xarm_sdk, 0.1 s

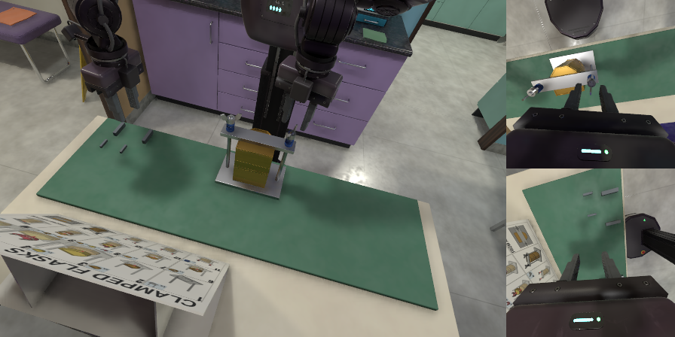R 466 -297 1054, 0 0 -100, -99 13 0, 41. L 414 74 1102, 0 0 -100, 26 97 0, 34. Base. Camera 873 47 1466, -63 -6 -77, -24 96 12
right.set_servo_cartesian([465.9, -297.2, 1053.6, -180.0, 0.2, -97.5])
right.set_gripper_position(320)
left.set_servo_cartesian([414.0, 74.4, 1101.6, -180.0, 0.0, 164.8])
left.set_gripper_position(260)
base.move(0.0, 0.0, 0.0)

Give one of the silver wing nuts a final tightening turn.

right.set_servo_cartesian([466.0, -297.2, 1053.7, -179.9, 0.3, -97.5])
left.set_servo_cartesian([414.3, 73.7, 1097.0, -179.9, 0.0, 164.6])
base.move(-0.1, 0.1, 0.0)
